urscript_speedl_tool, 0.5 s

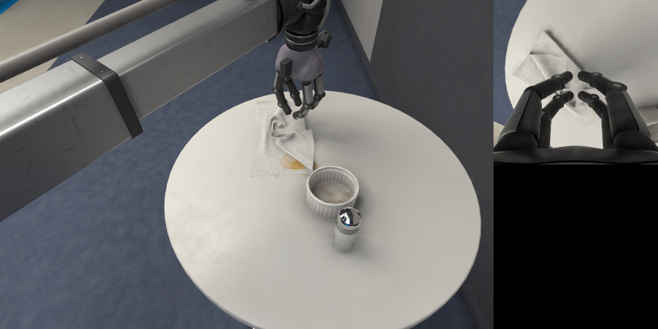R 69 440 559, -2 100 2, 71 3 -70, 7, tips 18 -12 147, 18 11 147, -18 11 147, -18 -11 147. Camera 492, -7 74 67, 100 10 0

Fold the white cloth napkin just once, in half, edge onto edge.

speedl(in_tool([0.000, 0.001, 0.022, 0.00, 0.00, 0.00]), a=5)
rq_move(240)
set_thumb([0.000, 0.000, 0.000])
set_index([0.000, 0.000, 0.000])
set_middle([0.000, 0.000, 0.000])
set_ring([0.000, 0.000, 0.000])
